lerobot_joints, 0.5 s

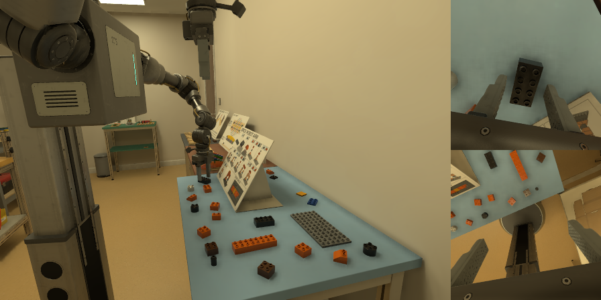R joints 142 21 -109 131 -58 37 -158, 364 -131 487, 0 0 -100, 0 -100 0, 110. L joints 68 63 -122 112 -44 -26 -92, 314 422 31, 0 0 -100, 68 74 0, 52. Torso joints 924. Camera 383 -737 439, 4 97 -23, 100 -5 -3
{"right_j1.pos": 141.8, "right_j2.pos": 21.0, "right_j3.pos": -109.0, "right_j4.pos": 130.7, "right_j5.pos": -57.6, "right_j6.pos": 36.8, "right_j7.pos": -157.7, "right_grip.pos": 100, "left_j1.pos": 68.5, "left_j2.pos": 63.5, "left_j3.pos": -121.5, "left_j4.pos": 112.2, "left_j5.pos": -44.0, "left_j6.pos": -26.1, "left_j7.pos": -92.2, "left_grip.pos": 47, "t1.pos": 923.5}

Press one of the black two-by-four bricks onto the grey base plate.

{"right_j1.pos": 141.8, "right_j2.pos": 21.0, "right_j3.pos": -109.0, "right_j4.pos": 130.7, "right_j5.pos": -57.6, "right_j6.pos": 36.8, "right_j7.pos": -157.7, "right_grip.pos": 100, "left_j1.pos": 66.9, "left_j2.pos": 62.7, "left_j3.pos": -121.5, "left_j4.pos": 110.5, "left_j5.pos": -42.1, "left_j6.pos": -26.1, "left_j7.pos": -93.3, "left_grip.pos": 47, "t1.pos": 923.5}
